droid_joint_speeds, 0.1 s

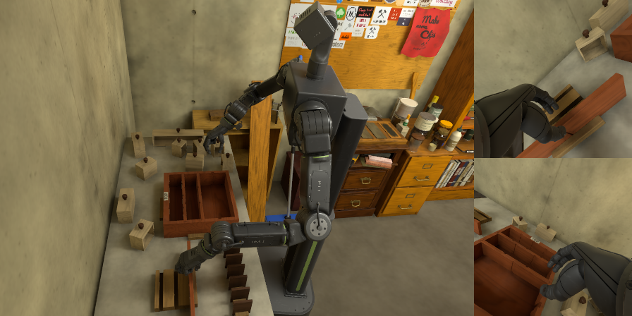R joints 33 41 -64 133 20 -77 71, 390 -41 233, -5 25 -97, 98 19 0, 30, tips 12 18 105, 20 60 105, 5 61 105, -8 34 55, -18 33 50. L joints -13 33 16 97 33 -55 2, 426 452 103, 0 0 -100, -98 -19 0, 30, tips 13 -18 104, 20 -60 106, 5 -61 105, -9 -33 55, -18 -33 50. Torso joints 940. Base. Camera 338 1079 1068, -3 -79 -61, -100 -2 9

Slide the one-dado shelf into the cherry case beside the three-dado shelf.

[0.00, 0.00, 0.00, 0.00, 0.00, 0.00, 0.00, 0.62, 0.000, 0.000, 0.000, 0.000, 0.000, 0.000, 0.000, 0.000, 0.000, 0.000, 0.000, 0.000, 0.000, 0.000, 0.000, 0.06, -0.08, -0.10, -0.24, -0.04, 0.21, -0.08, 0.63, 0.000, 0.000, 0.000, 0.000, 0.000, 0.000, 0.000, 0.000, 0.000, 0.000, 0.000, 0.000, 0.000, 0.000, 0.000, 0.000, 0.000, 0.000, 0.00]
